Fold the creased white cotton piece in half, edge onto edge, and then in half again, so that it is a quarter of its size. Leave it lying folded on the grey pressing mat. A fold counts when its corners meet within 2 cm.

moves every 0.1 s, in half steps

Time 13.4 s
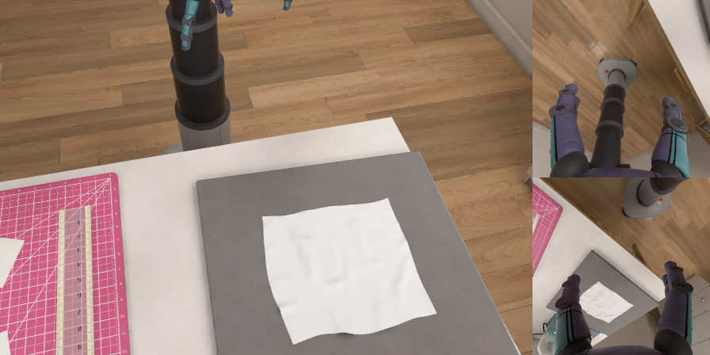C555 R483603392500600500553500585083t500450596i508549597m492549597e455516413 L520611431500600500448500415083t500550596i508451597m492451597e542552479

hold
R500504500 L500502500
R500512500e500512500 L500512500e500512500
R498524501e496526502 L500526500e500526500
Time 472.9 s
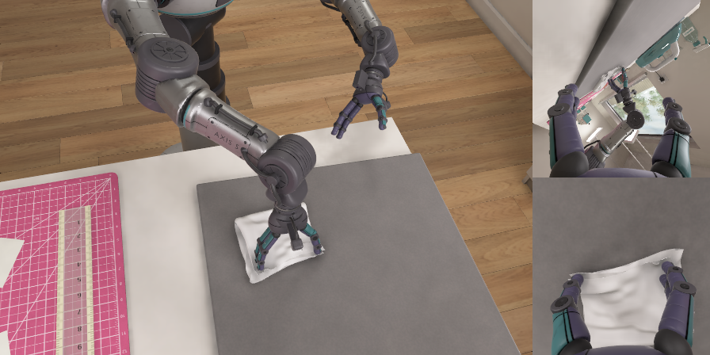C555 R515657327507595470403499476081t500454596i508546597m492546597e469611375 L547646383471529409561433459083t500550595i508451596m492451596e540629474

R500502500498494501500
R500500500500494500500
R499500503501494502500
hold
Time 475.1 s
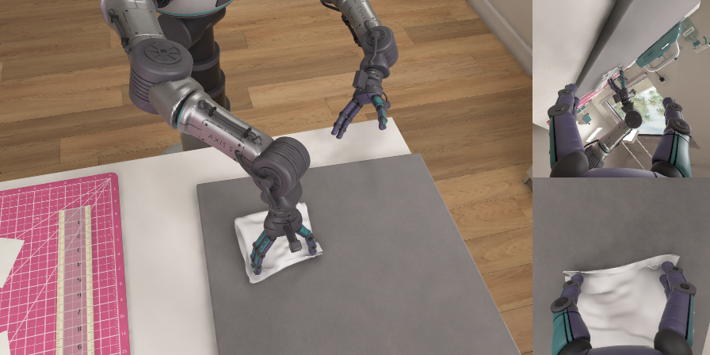C555 R513658326508595470405498468081t500454596i508546597m492546597e467611374 L547646383471529409561433459083t500550595i508451596m492451596e540629474

hold
R500502500500498500500
R497500499
R497500499500498500500
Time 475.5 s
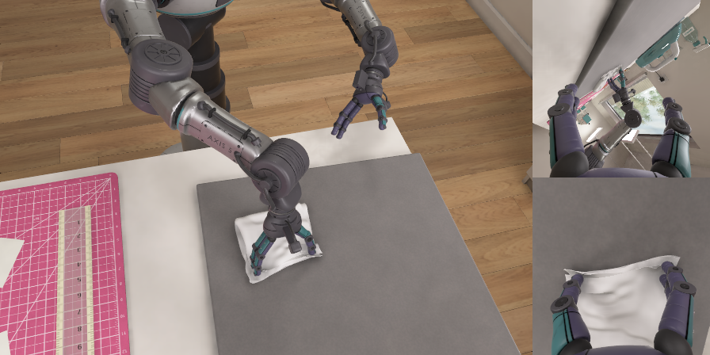C555 R513658326508595470406498467081t500454596i508546597m492546597e467611374 L547646383471529409561433459083t500550595i508451596m492451596e540629474

R497500499500498500500
R496500500500496500500
hold
hold
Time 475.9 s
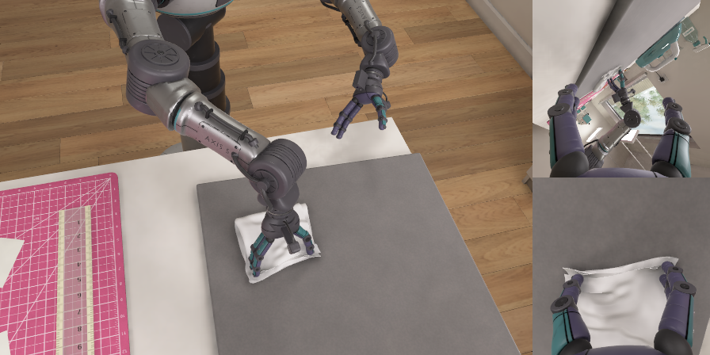C555 R512658326509595470406498465081t500454596i508546597m492546597e466611373 L547646383471529409561433459083t500550595i508451596m492451596e540629474

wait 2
R498498501500498500500
R499498503500496500500
R499500503500496500500
R499500503500496500500
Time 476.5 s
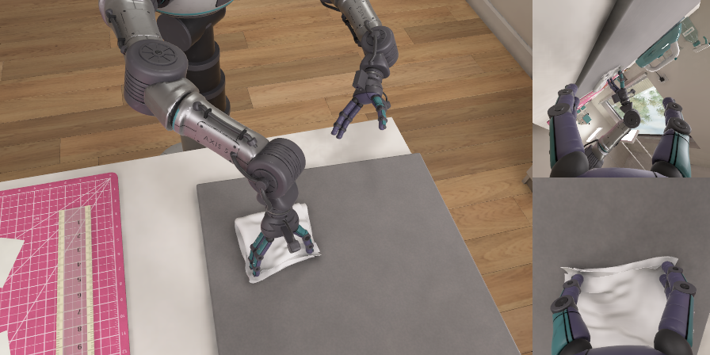C555 R512658326509595470407498463081t500454596i508546597m492546597e465611373 L547646383471529409561433459083t500550595i508451596m492451596e540629474

R499498503500496500500
R499498503500496500500
Re495508498
R498498501500498500500
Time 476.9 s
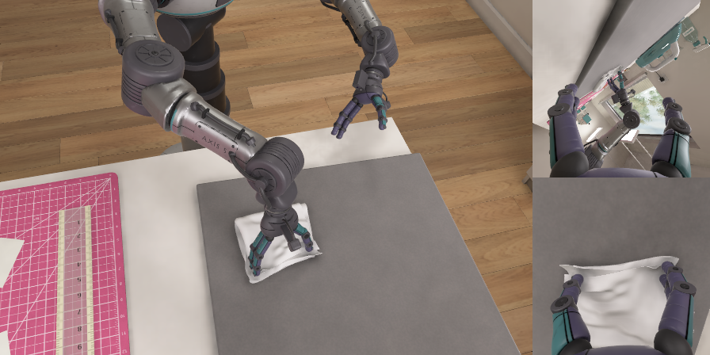C555 R512658326510595471408498461081t500454596i508546597m492546597e464611373 L547646383471529409561433459083t500550595i508451596m492451596e540629474

hold
hold
R500500500
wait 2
R500494500
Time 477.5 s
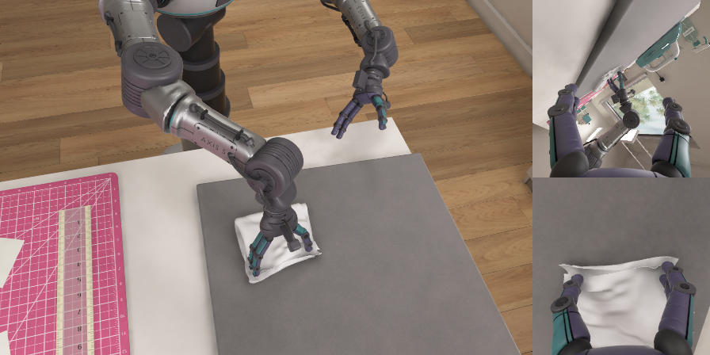C555 R512658326510595471408498460081t500454596i508546597m492546597e464612373 L547646383471529409561433459083t500550595i508451596m492451596e540629474

R500488500
R499486503
R498484505
R499484507
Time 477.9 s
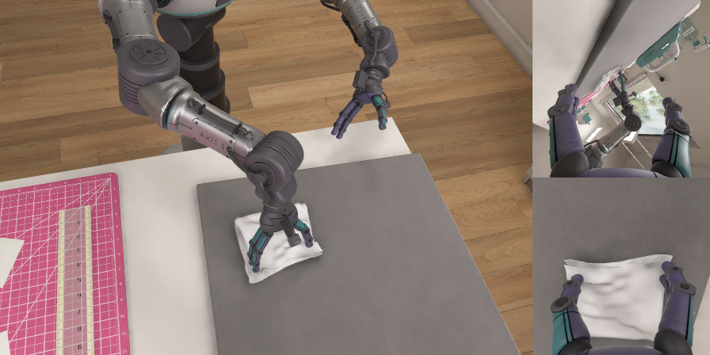C555 R512655327510595471408498460081t500454596i508546597m492546597e463610372 L547646383471529409561433459083t500550595i508451596m492451596e540629474

R499484507
R499484507
R498486510
R497488512
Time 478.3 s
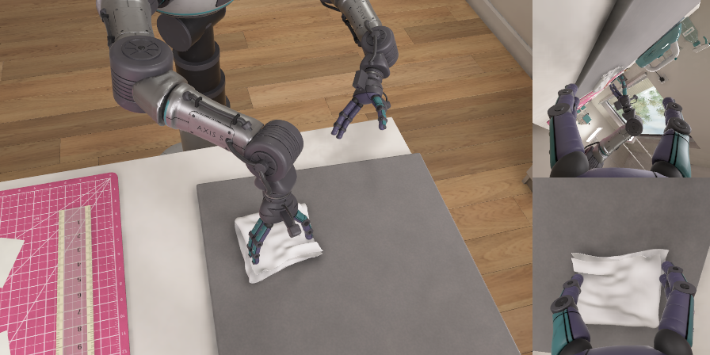C555 R512652329510595471408498460081t500454596i508546597m492546597e461608372 L547646383471529409561433459083t500550595i508451596m492451596e540629474

R498490514
R497492512
R498492510
R499496507
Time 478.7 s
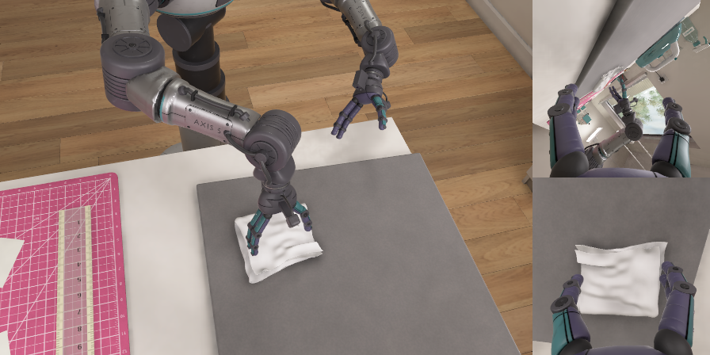C555 R511650331510595471408498460081t500454596i508546597m492546597e459607372 L547646383471529409561433459083t500550595i508451596m492451596e540629474

hold
hold
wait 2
R504500494500502500500
R508500489498504501500
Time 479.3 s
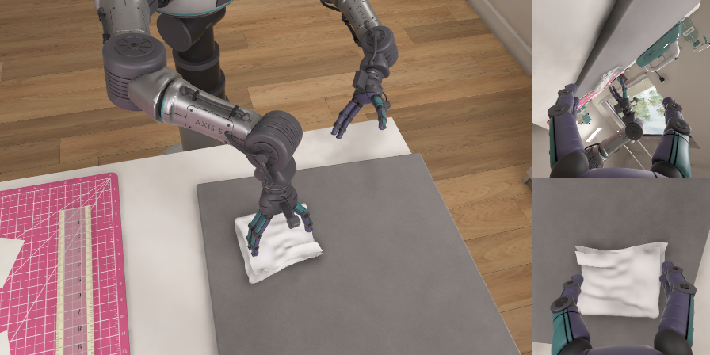C555 R512650331510595470408497461081t500454596i508546597m492546597e459607372 L547646383471529409561433459083t500550595i508451596m492451596e540629474

R510500489496504502500
R510502489496504502500
R512504488497506504500
R512504488495506504500
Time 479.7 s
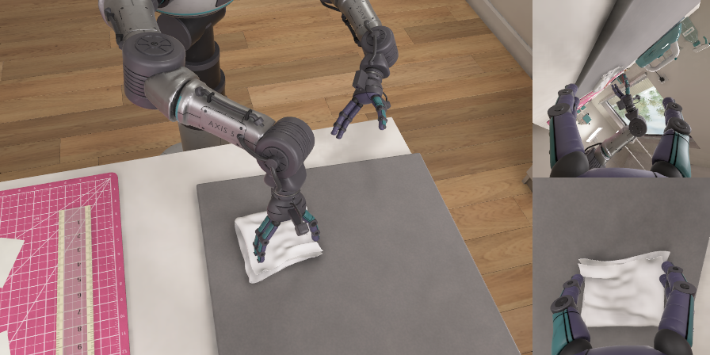C555 R514651328506594468406494465081t500454596i508546597m492546597e465608373 L547646383471529409561433459083t500550595i508451596m492451596e540629474

R508506489495506503500
R505506491496506502500
R506504493497506504500
R505504496497506504500
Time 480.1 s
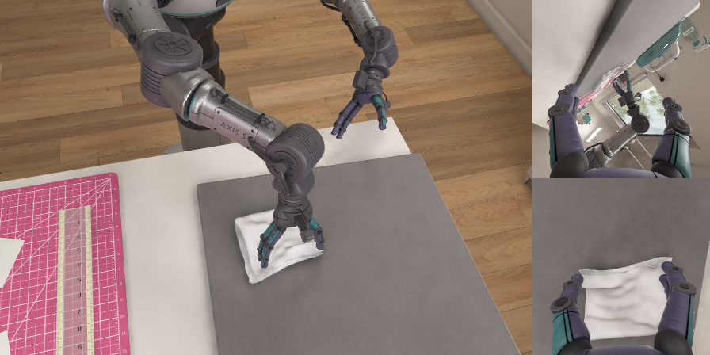C555 R516652326503594465405491469081t500454596i508546597m492546597e471609376 L547646383471529409561433459083t500550595i508451596m492451596e540629474

R502506499496504502500
R500504500496504502500
R499504498
R502506499
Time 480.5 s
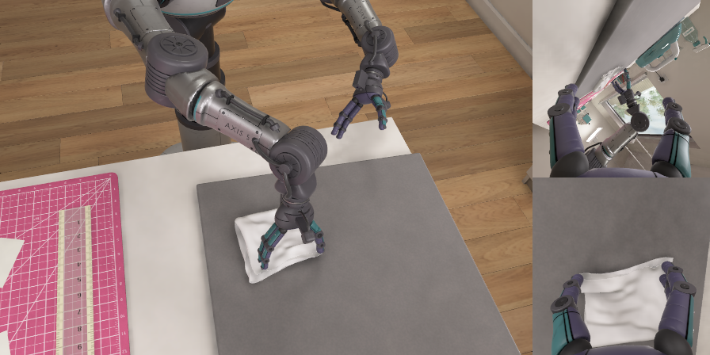C555 R516654325501593463405490472081t500454596i508546597m492546597e472610376 L547646383471529409561433459083t500550595i508451596m492451596e540629474

R500506500
R500506500
R500506500
R500506500
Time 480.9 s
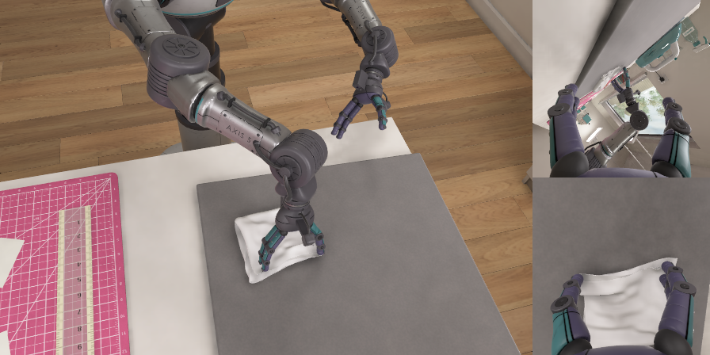C555 R516655325501593463405490472081t500454596i508546597m492546597e473611376 L547646383471529409561433459083t500550595i508451596m492451596e540629474

R499508498
R499506498
R500502500
hold
R498500501
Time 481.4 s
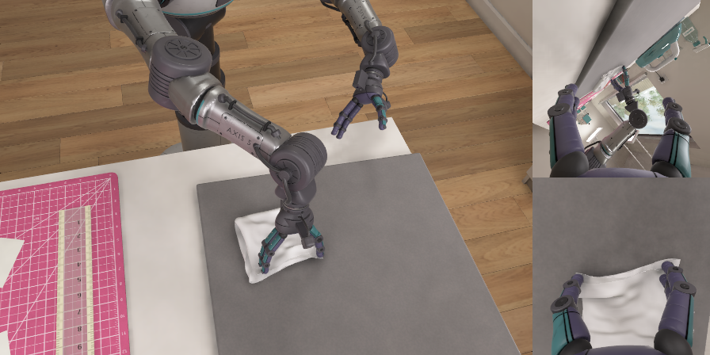C555 R516656325501593463405490472081t500454596i508546597m492546597e473612377 L547646383471529409561433459083t500550595i508451596m492451596e540629474

hold
hold
hold
R500500500
R502502499499500503500
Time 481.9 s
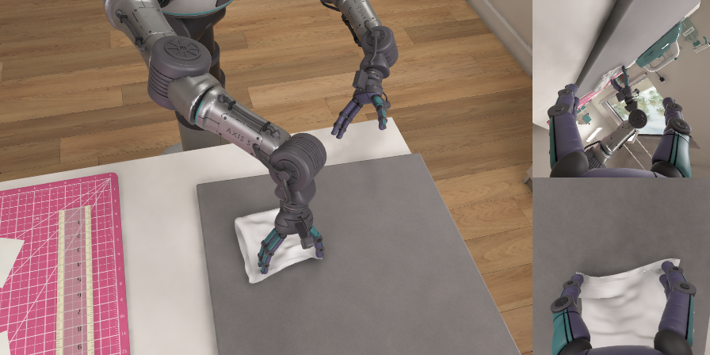C555 R516657325501593463405490472081t500454596i508546597m492546597e473612377 L547646383471529409561433459083t500550595i508451596m492451596e540629474

R502504499
R502506499
R500506500499500503500
R500504500
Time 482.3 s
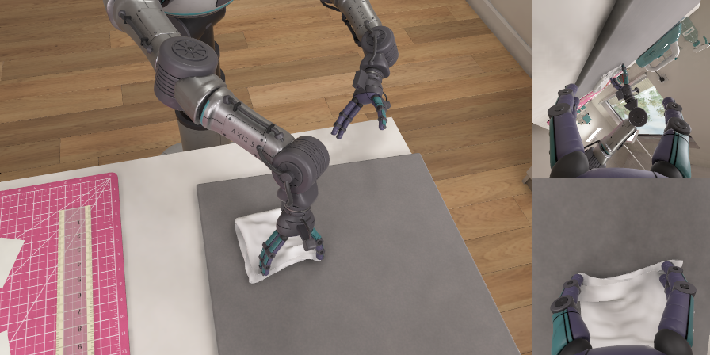C555 R516658325499593462405488472081t500453596i508546597m492546597e475613378 L547646383471529409561433459083t500550595i508451596m492451596e540629474

hold
hold
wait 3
R500494500
R500486500
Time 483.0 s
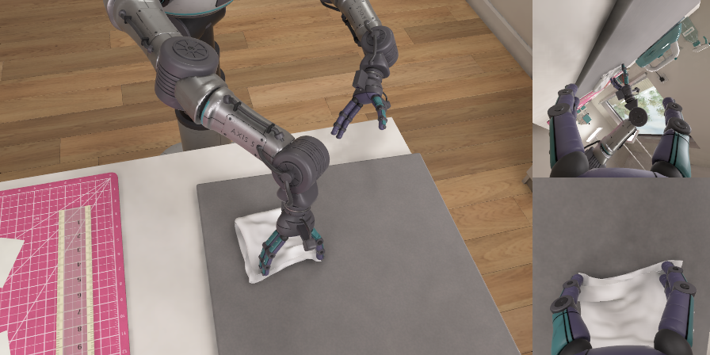C555 R516658325499593462405488472081t500453596i508546597m492546597e475613378 L547646383471529409561433459083t500550595i508451596m492451596e540629474

R500478500
R499476503
R499478503
R497478504
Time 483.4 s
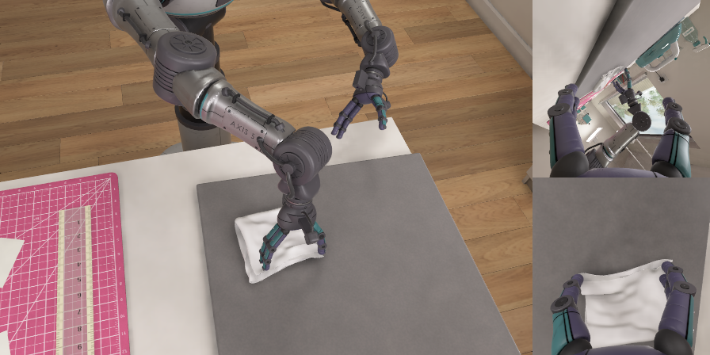C555 R516653325499593462405487472081t500454596i508546597m492546597e475610378 L547646383471529409561433459083t500550595i508451596m492451596e540629474

R496478506
R498480510
R498486514
R497488517
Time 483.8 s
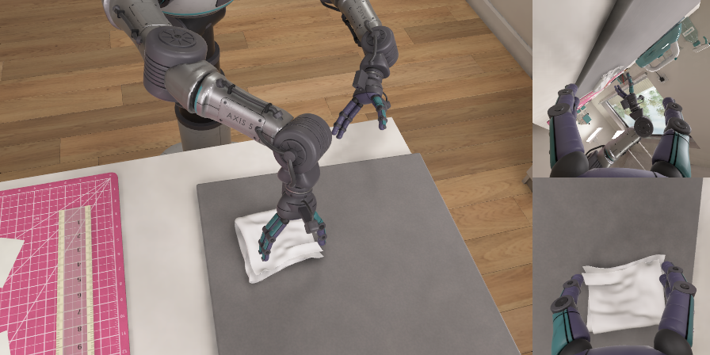C555 R516649327499593462405487472081t500454596i508546597m492546597e471607376 L547646383471529409561433459083t500550595i508451596m492451596e540629474

R499490521
R498494523
R495496522e476500491
R494498520
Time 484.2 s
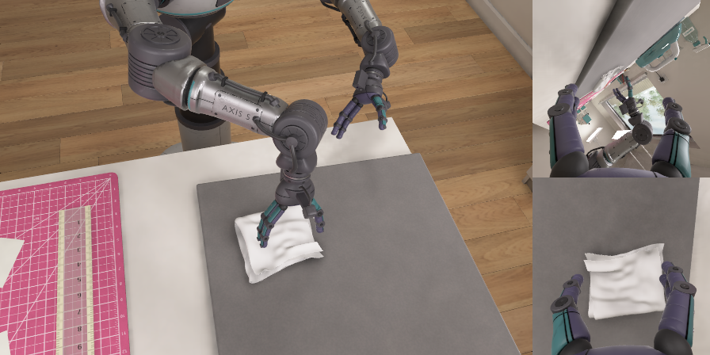C555 R515647332499593462405487472081t500454596i508546597m492546597e466605374 L547646383471529409561433459083t500550595i508451596m492451596e540629474

R495500513
hold
hold
hold
hold
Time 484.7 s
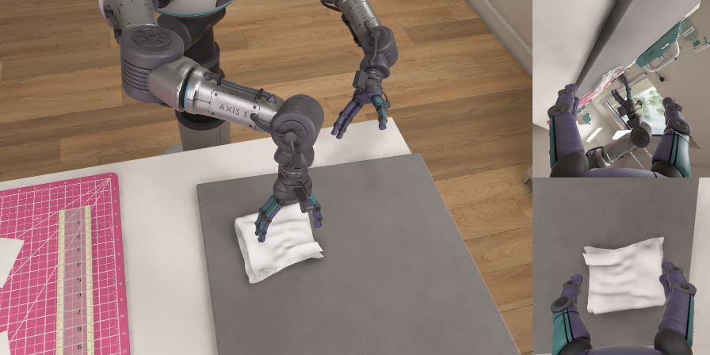C555 R514647333499593462405487472081t500454596i508546597m492546597e465605374 L547646383471529409561433459083t500550595i508451596m492451596e540629474

R498500505504500498500
R494500511509500496500
R490498516511500495500
R491498518514500496500
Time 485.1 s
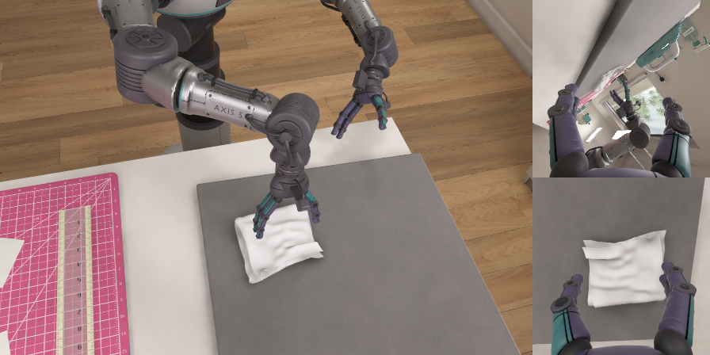C555 R513648335501595467405491472081t500454596i508546597m492546597e462605373 L547646383471529409561433459083t500550595i508451596m492451596e540629474

R492500517515500495500
R492502515517500494500
R492502515519500493500
R493504512519500493500
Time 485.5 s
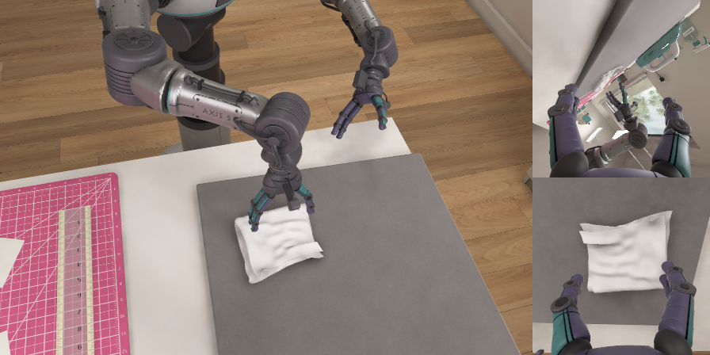C555 R512648339505598480404499471081t500454596i508546597m492546597e459605372 L547646383471529409561433459083t500550595i508451596m492451596e540629474

R493506510517500494500
R495506509516500492500
R496506506515500493500
R497506504515500495500
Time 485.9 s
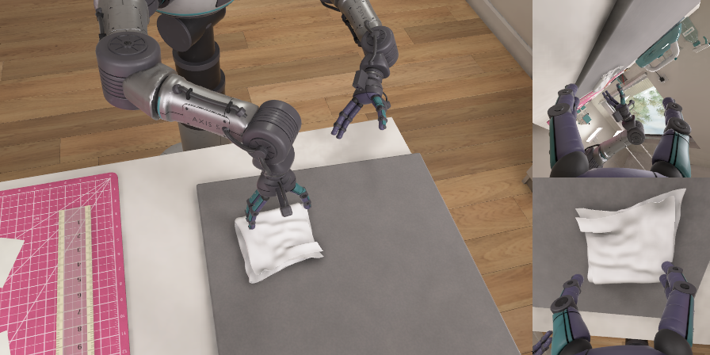C555 R511649341510599492404508471081t500454596i508546597m492546597e458606371 L547646383471529409561433459083t500550595i508451596m492451596e540629474

R499506503514500496500
R501506502509500496500
R500506500505500497500
R500508500
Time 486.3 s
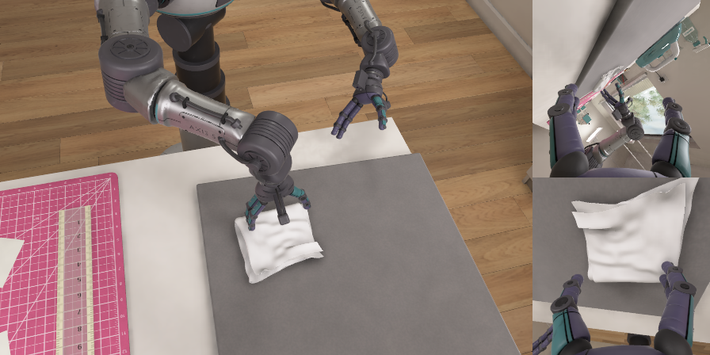C555 R511651341513599500405512472081t500454596i508546597m492546597e458608371 L547646383471529409561433459083t500550595i508451596m492451596e540629474

R499508503
R497508504
R498508501
R498508501
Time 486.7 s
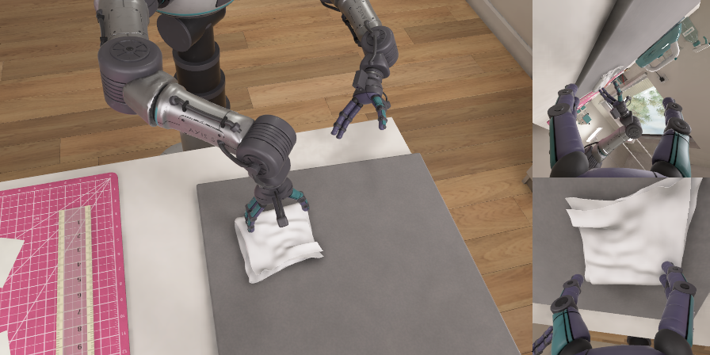C555 R511653342513599500405512472081t500454596i508546597m492546597e458608371 L547646383471529409561433459083t500550595i508451596m492451596e540629474

R498508501
R500508500501500497500
hold
hold
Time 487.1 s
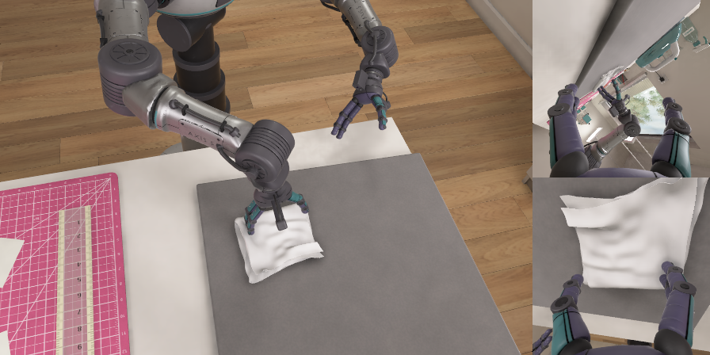C555 R511655342514599501405514472081t500454596i508546597m492546597e457609371 L547646383471529409561433459083t500550595i508451596m492451596e540629474

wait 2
R498502501
R497504504
R497504504
hold
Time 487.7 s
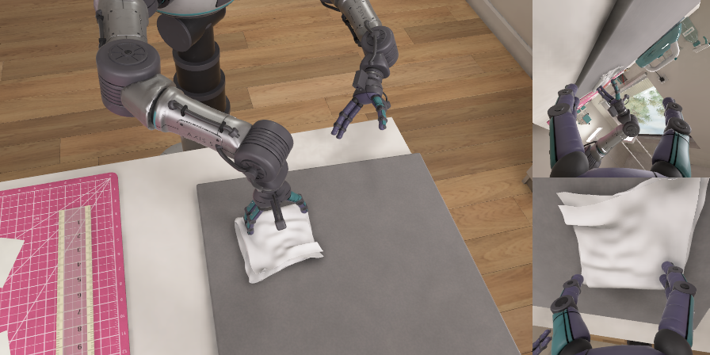C555 R510655342514599501405514472081t500454596i508546597m492546597e457609371 L547646383471529409561433459083t500550595i508451596m492451596e540629474

R498504501499500498500
R496504502
R496504502
R498504501502500499500
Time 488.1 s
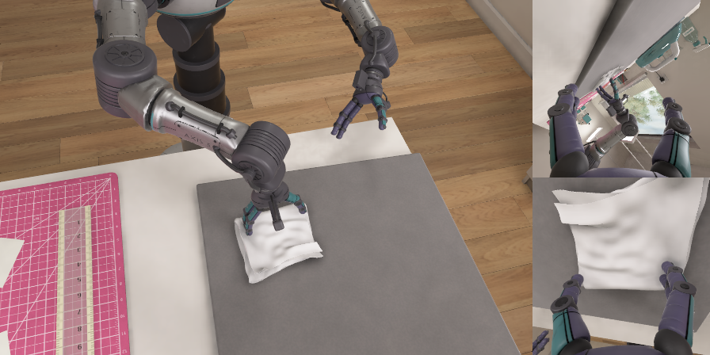C555 R510656342515599500405514472081t500454596i508546597m492546597e456610371 L547646383471529409561433459083t500550595i508451596m492451596e540629474

hold
hold
R499500503
hold
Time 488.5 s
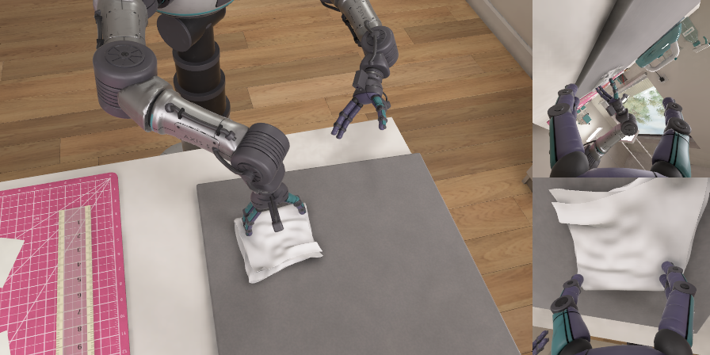C555 R510657343515599501405515472081t500454596i508546597m492546597e455610371 L547646383471529409561433459083t500550595i508451596m492451596e540629474

hold
hold
R500494500
R500486500
R498482501
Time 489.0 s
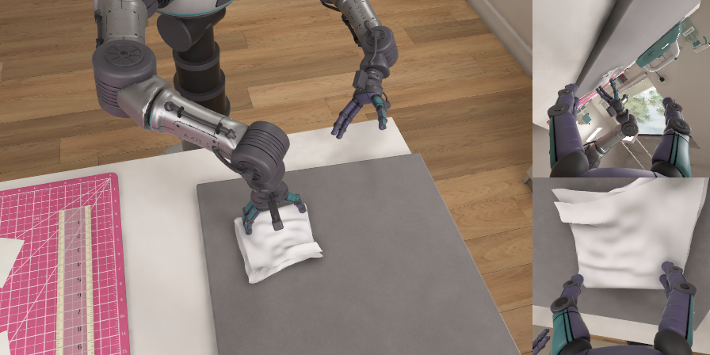C555 R510655343515599501405515472081t500454596i508546597m492546597e455609371 L547646383471529409561433459083t500550595i508451596m492451596e540629474

R498480501
R499478503
R499476503
R500476504
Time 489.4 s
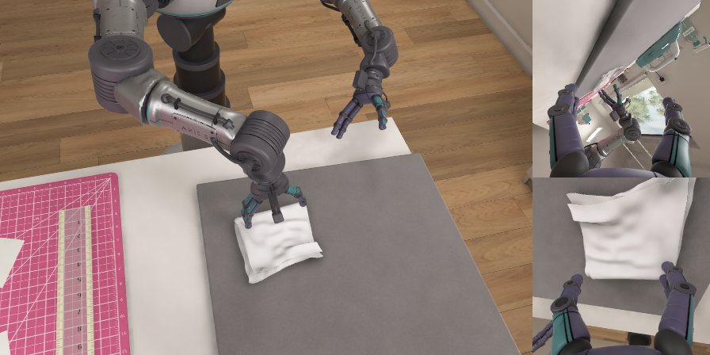C555 R509651343515599501405515472081t500454596i508546597m492546597e455607371 L547646383471529409561433459083t500550595i508451596m492451596e540629474

R498476505
R498478505
R500480504e498498501
R500482504e498498501
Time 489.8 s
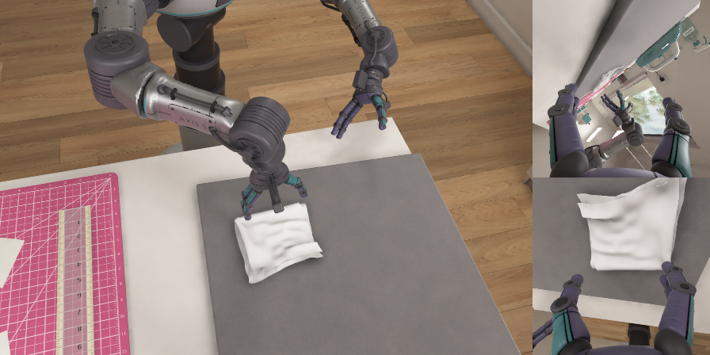C555 R509646344515599501405515472081t500454596i508546597m492546597e454606371 L547646383471529409561433459083t500550595i508451596m492451596e540630474

R499486507e497496499
R499488507e496498500
R500490504
hold
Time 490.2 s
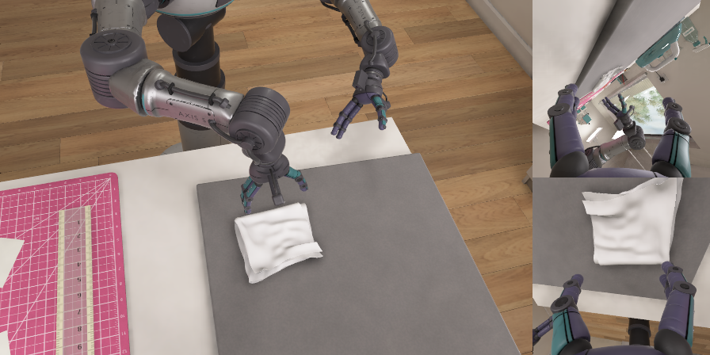C555 R509643345515599501405515472081t500454596i508546597m492546597e454605371 L547646383471529409561433459083t500550595i508451596m492451596e540630474

hold
hold
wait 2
R498492505t500497500i500503500m500503500
R498486510t500496500m500504500
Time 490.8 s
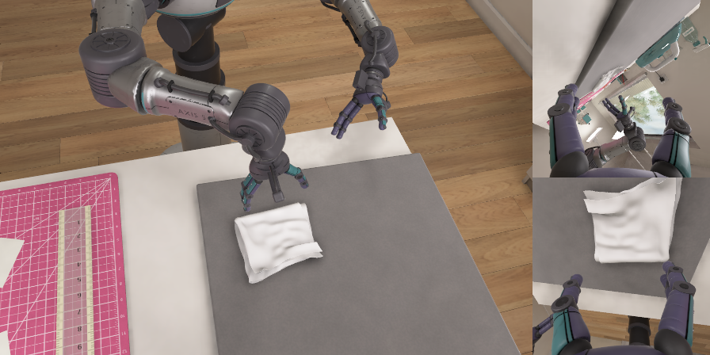C555 R509642346515599501405515472083t500452596i508548597m492548597e453605371 L547646383471529409561433459083t500550595i508451596m492451596e540630474

R496482511t500497500m500503500
R495478513
R494476516
R493474519
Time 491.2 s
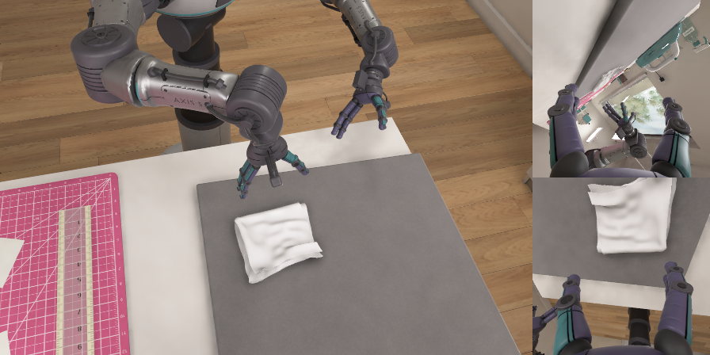C555 R508637349515599501405515472083t500450596i508549597m492550597e451603371 L547646383471529409561433459083t500550595i508451596m492451596e540630474

R490474522
R489474525
R486474526
R485474529
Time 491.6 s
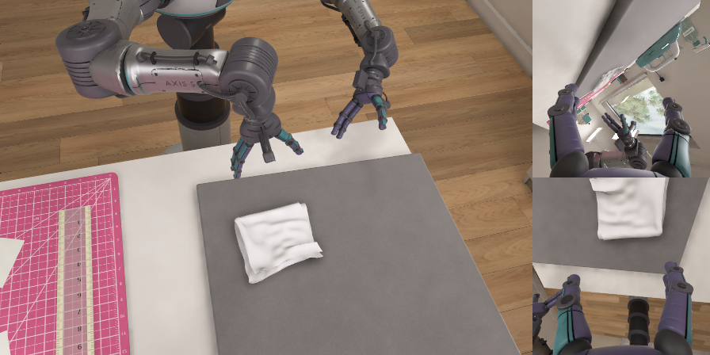C555 R505631354515599501405515472083t500450596i508549597m492550597e448601371 L547646383471529409561433459083t500550595i508451596m492451596e540630474

R485474529
R486476531
R488478530
R487480528
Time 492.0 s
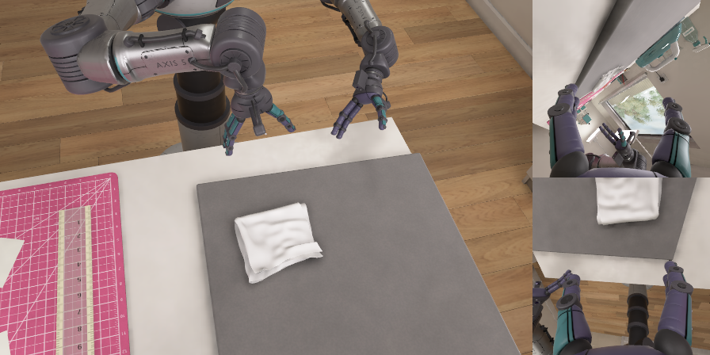C555 R502626361515599501405515472083t500450596i508549597m492550597e444600371 L547646383471529409561433459083t500550595i508451596m492451596e540630474

R489482527
R489486523
R493492514
hold
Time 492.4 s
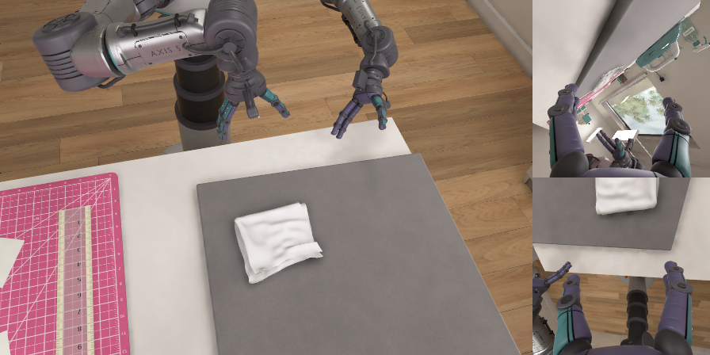C555 R500624365515599501405515472083t500450596i508549597m492550597e441599372 L547646383471529409561433459083t500550595i508451596m492451596e540630474

R500500500
hold
hold
L497494504
L496486506
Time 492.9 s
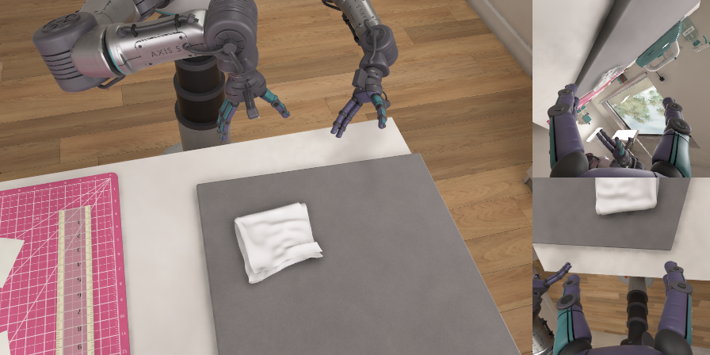C555 R500624365515599501405515472083t500450596i508549597m492550597e441599372 L546645383471529409561433459083t500550595i508451596m492451596e540629474

L496476515
L495466527
L495458537
L499454545
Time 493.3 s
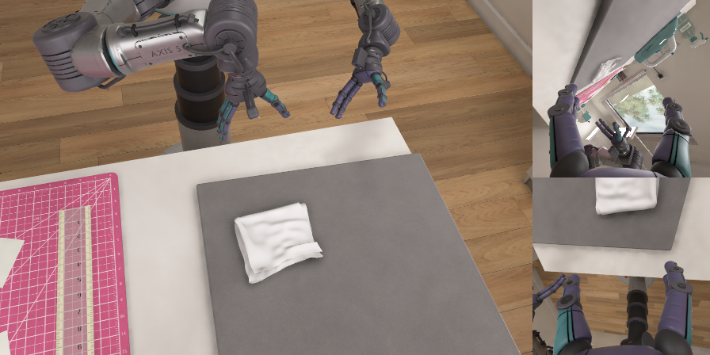C555 R500624365515599501405515472083t500450596i508549597m492550597e441599372 L545638389471529409561433459083t500550595i508451596m492451596e546625482

L502452547
L502450547
L500454547
L498462543
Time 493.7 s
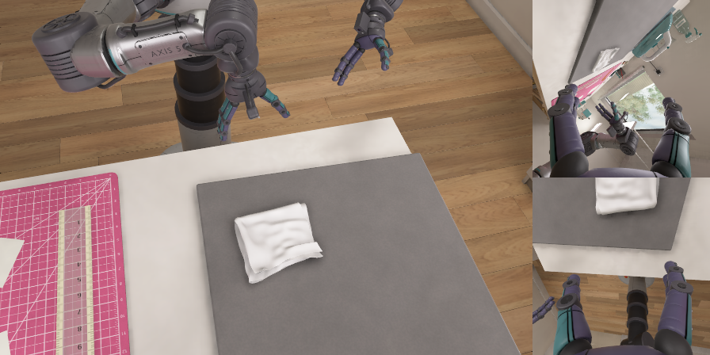C555 R500624365515599501405515472083t500450596i508549597m492550597e441599372 L546627400471529409561433459083t500550595i508451596m492451596e551617493

L497472532
L499482521
L500490509
L499496503
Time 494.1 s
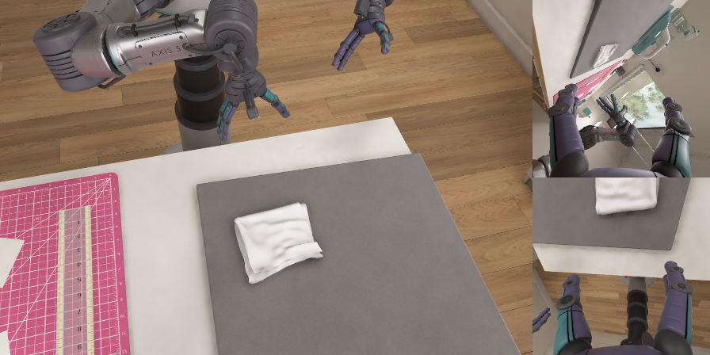C555 R500624365515599501405515472083t500450596i508549597m492550597e441599372 L545624404471529409561433459083t500550595i508451596m492451596e552614498

hold
hold
hold
hold
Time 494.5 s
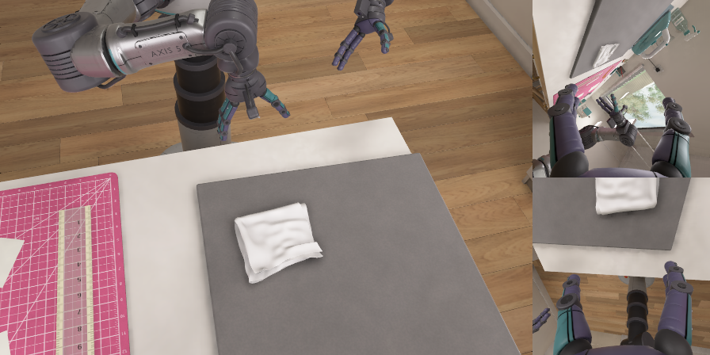C555 R500624365515599501405515472083t500450596i508549597m492550597e441599372 L545624404471529409561433459083t500550595i508451596m492451596e552614498

hold
hold
hold
hold
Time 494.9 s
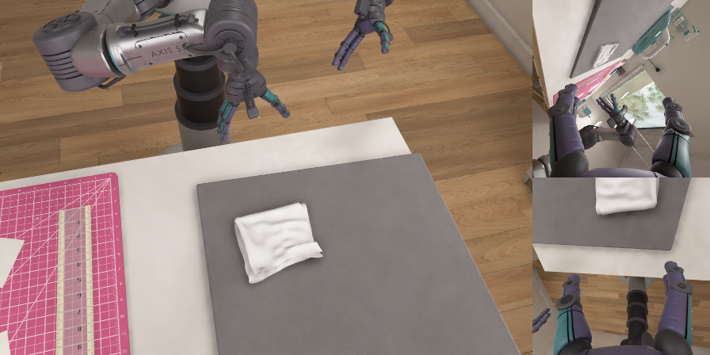C555 R500624365515599501405515472083t500450596i508549597m492550597e441599372 L545624404471529409561433459083t500550595i508451596m492451596e552614498

done
